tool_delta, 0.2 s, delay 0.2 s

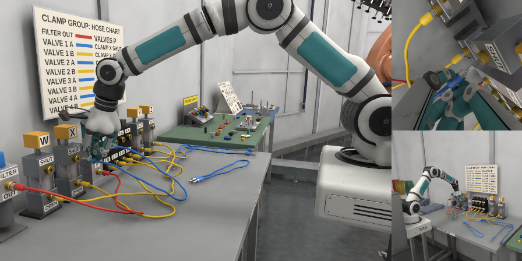R -287 255 803, -30 95 11, 32 -1 95, 9, tips 0 -17 151, -20 6 93, 7 8 147, -6 9 147, 12 4 124. Base. Camera 393, 0 22 98, 100 -1 0

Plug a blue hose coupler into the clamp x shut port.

R503500502500500500491t500505498i500500500m498499499r505493496l500500500 B500500500
